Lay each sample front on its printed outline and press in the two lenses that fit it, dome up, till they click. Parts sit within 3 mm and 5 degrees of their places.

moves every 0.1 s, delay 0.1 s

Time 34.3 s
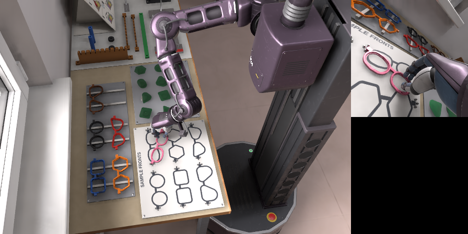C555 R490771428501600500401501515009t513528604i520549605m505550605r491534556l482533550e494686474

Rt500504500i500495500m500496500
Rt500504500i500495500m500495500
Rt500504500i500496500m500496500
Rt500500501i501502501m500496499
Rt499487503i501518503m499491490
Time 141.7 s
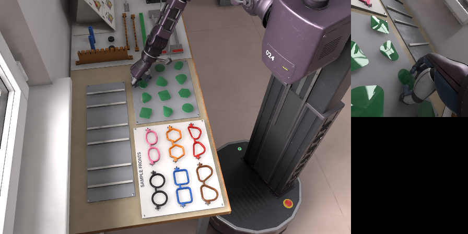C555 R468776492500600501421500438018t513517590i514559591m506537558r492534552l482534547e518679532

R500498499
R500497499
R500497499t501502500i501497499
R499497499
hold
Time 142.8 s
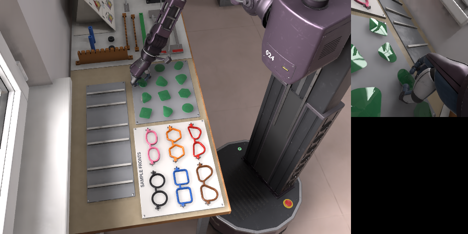C555 R467774492500600501421500438016t514519591i514558592m506537558r492534551l482534546e518677532

R500496499500500499500
hold
hold
hold
hold
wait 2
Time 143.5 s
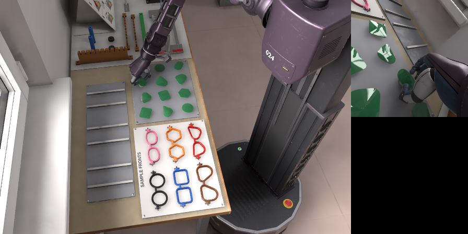C555 R467773492500600501421501438016t514519591i514558592m506537558r492534551l482534546e517676532

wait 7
R502499497
R502499494
R502498490
R503496487
R504495483
R504495478501501501500
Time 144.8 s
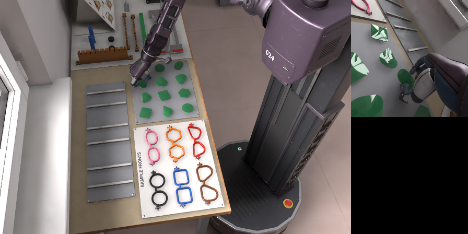C555 R468772488500600501421501438016t514519591i514558592m506537558r492534551l482534546e517676532

R506498470501504501500
R509499463500507501500
R509499456500509502500
R509499453501509502500
R509501450501510502500
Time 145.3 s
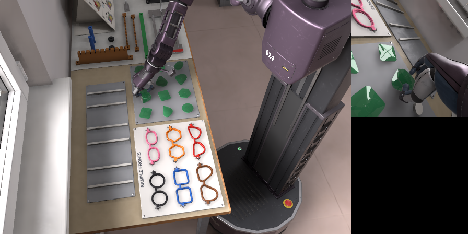C555 R472771470498600502415500447015t515519590i514557592m506537558r492534551l482534546e517686527

R509501450500510502500e499535475
R509501450500510502500
R508501449501509503500
R507501453501509502500
R507500457501508502500
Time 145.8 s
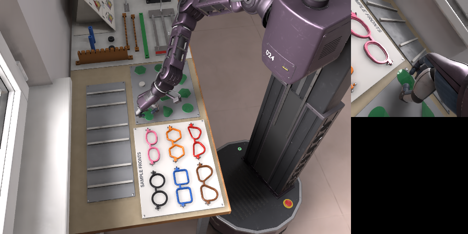C555 R477772445495600503407497462014t515520590i514556591m506537558r492534551l482534546e518705512

R506502466501506501500
R505504474t499502500i500497500
R504505482
R503505487
R503504490t500502499i500496499
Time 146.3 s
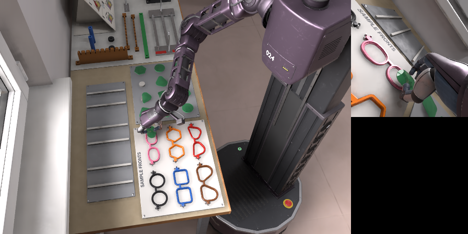C555 R479773431495600504405496469013t514521591i514555592m506537558r492534551l482534546e519713500

R503503492500500501500i501496499
Rt500502499
Rt500503499i500498499
hold
Ri500498500
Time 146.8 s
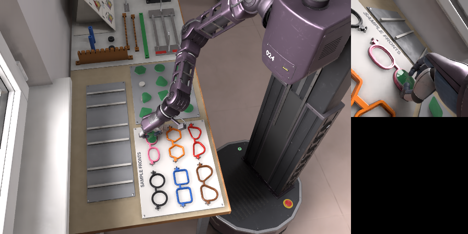C555 R480774428494600504405495469009t514522591i515551591m506537558r492534551l482534546e520714498

Rt500502499
Ri500498500
R501500500499501500500t500502499
R501501501497504502500t500503499i500498500e501500502
R500501502496506504500
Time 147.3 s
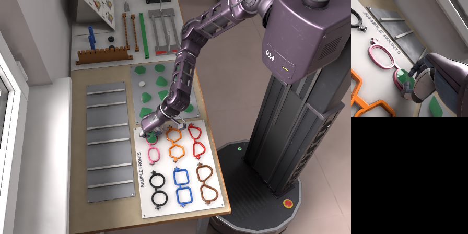C555 R480775428494600503405495470006t514524591i515549590m506537557r492534551l482534546e520714499

R500502501497505503500
R501502500
hold
hold
Rt501503498i500498500
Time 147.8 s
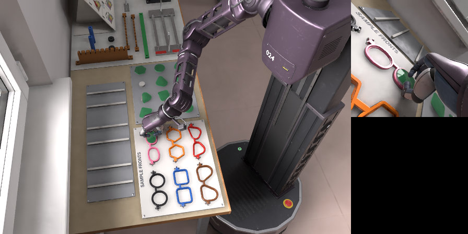C555 R480775429491600500403491476005t514525591i515548590m506537557r492534551l482534546e521715499

hold
Rt501503499
hold
R500500499t500504499
Rt500502499
